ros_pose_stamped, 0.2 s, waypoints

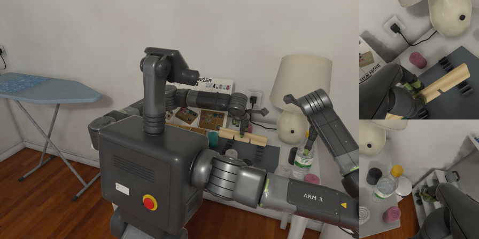R 410 -415 232, 0 0 -100, 86 -50 -1, 96, tips 15 -12 123, 21 106 124, 4 106 125, -13 107 122, -28 104 102. L 529 -119 130, 0 0 -100, -99 -14 0, 0, tips 15 -39 124, 23 -54 126, 5 -54 125, -10 -42 56, -22 -42 51. Camera -417 -391 738, 74 47 -48, 52 -85 -4
right_pose: {position: {x: 0.4096, y: -0.4152, z: 0.2324}, orientation: {x: -0.867, y: -0.498, z: 0.001, w: 0.002}}
right_gripper: {position: 0.0960}
right_thumb: {thumb_x: 0.0150, thumb_y: -0.0120, thumb_z: 0.1231}
right_index: {index_x: 0.0211, index_y: 0.1056, index_z: 0.1242}
right_middle: {middle_x: 0.0040, middle_y: 0.1062, middle_z: 0.1253}
right_ring: {ring_x: -0.0125, ring_y: 0.1067, ring_z: 0.1216}
right_little: {little_x: -0.0281, little_y: 0.1044, little_z: 0.1022}
left_pose: {position: {x: 0.5286, y: -0.1194, z: 0.1305}, orientation: {x: 0.756, y: -0.655, z: 0.002, w: 0.001}}
left_gripper: {position: 0.0000}
left_thumb: {thumb_x: 0.0152, thumb_y: -0.0394, thumb_z: 0.1237}
left_index: {index_x: 0.0232, index_y: -0.0544, index_z: 0.1257}
left_middle: {middle_x: 0.0053, middle_y: -0.0543, middle_z: 0.1248}
left_ring: {ring_x: -0.0104, ring_y: -0.0421, ring_z: 0.0564}
left_little: {little_x: -0.0217, little_y: -0.0418, little_z: 0.0512}

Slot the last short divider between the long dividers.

right_pose: {position: {x: 0.4097, y: -0.4151, z: 0.2325}, orientation: {x: -0.867, y: -0.498, z: 0.001, w: 0.002}}
right_thumb: {thumb_x: 0.0149, thumb_y: -0.0119, thumb_z: 0.1231}
left_pose: {position: {x: 0.5281, y: -0.1193, z: 0.1366}, orientation: {x: 0.755, y: -0.655, z: 0.002, w: 0.001}}
left_thumb: {thumb_x: 0.0162, thumb_y: -0.0544, thumb_z: 0.1187}
left_index: {index_x: 0.0214, index_y: -0.0449, index_z: 0.1220}
left_middle: {middle_x: 0.0053, middle_y: -0.0473, middle_z: 0.1218}
left_ring: {ring_x: -0.0106, ring_y: -0.0423, ring_z: 0.0563}
left_little: {little_x: -0.0210, little_y: -0.0409, little_z: 0.0517}
